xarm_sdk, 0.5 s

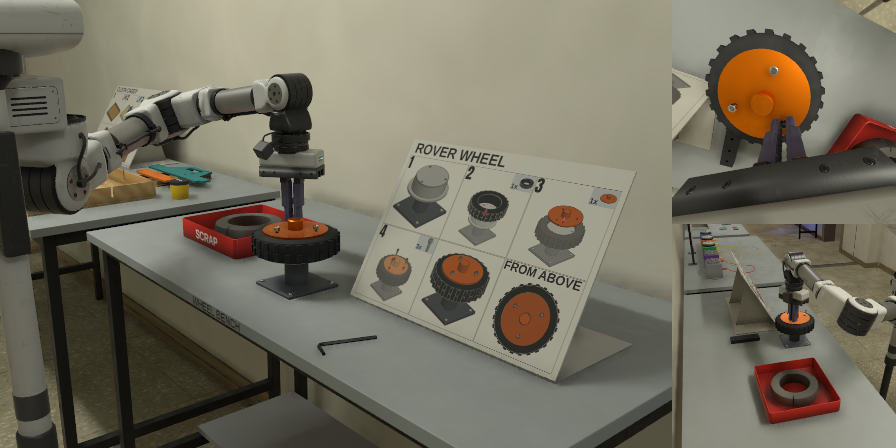R 603 -196 125, 1 -1 -100, -49 87 -1, 8. Base. Camera -200 -1178 438, 66 71 -25, 73 -68 0
arm.set_servo_cartesian([603.3, -196.0, 124.8, -179.5, 0.3, -150.8])
arm.set_gripper_position(59)
base.move(0.0, 0.0, 0.0)

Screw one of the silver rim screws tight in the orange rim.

arm.set_servo_cartesian([604.0, -194.7, 123.7, -180.2, 0.7, -220.5])
arm.set_gripper_position(2)
base.move(-0.2, 0.1, 0.0)
